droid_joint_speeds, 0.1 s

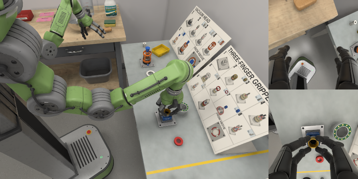R joints 21 5 40 72 112 158 118, 500 -355 75, 0 0 -100, 89 -46 0, 12, tips 19 -14 145, 18 14 146, -18 13 145, -18 -14 146. L joints 30 -24 63 88 138 140 -128, 457 353 138, 35 -3 -94, 59 -77 25, 126, tips 18 74 147, 18 -74 147, -18 -74 147, -18 74 147. Torso joints 748. Base. Camera 152 -595 690, 36 54 -76, 83 -56 0

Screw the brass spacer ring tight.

[0.01, -0.09, 0.19, -0.15, 0.16, -0.17, -0.95, 0.78, 0.000, 0.000, 0.000, 0.000, 0.014, 0.003, 0.000, 0.012, 0.001, 0.000, 0.000, 0.000, 0.00, -0.01, 0.00, 0.01, 0.00, 0.00, 0.00, 0.00, 0.000, 0.000, 0.000, 0.000, 0.000, 0.000, 0.000, 0.000, 0.000, 0.000, 0.000, 0.000, 0.000, 0.000, 0.000, 0.00]
